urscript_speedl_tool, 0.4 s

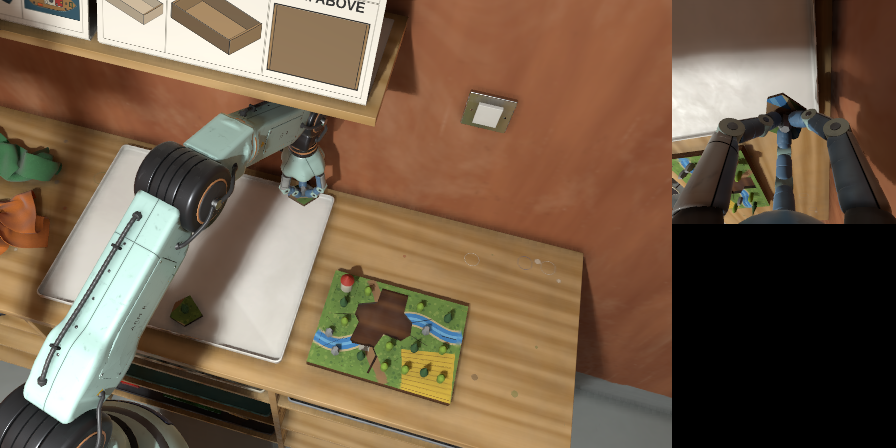R -26 1093 750, 0 100 0, 83 0 56, 11, tips 0 -13 146, 13 8 146, -11 7 146. Base. Camera 1200, 4 85 52, 100 -4 0

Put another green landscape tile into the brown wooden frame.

speedl(in_tool([-0.087, -0.011, -0.010, -0.01, 0.01, 0.71]), a=5)
rq_move(242)
set_thumb([0.000, 0.000, 0.000])
set_index([0.000, 0.000, 0.000])
set_middle([0.000, 0.000, 0.000])
set_base([0.000, 0.000, 0.000])
